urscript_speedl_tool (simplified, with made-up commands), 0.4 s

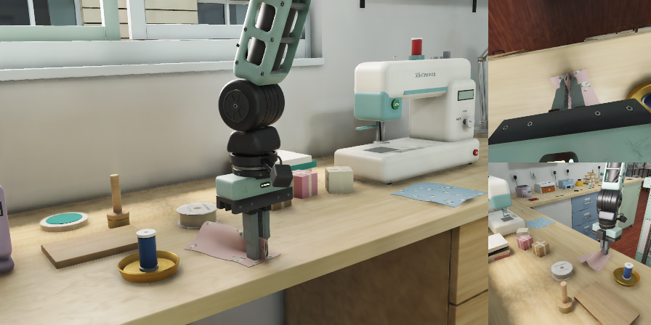R 9 279 718, 0 100 0, -79 0 -62, 7. Camera 293, -1 19 98, 100 4 0

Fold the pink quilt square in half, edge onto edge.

speedl(in_tool([0.000, -0.002, -0.033, -0.02, 0.00, -0.02]), a=5)
rq_move(150)
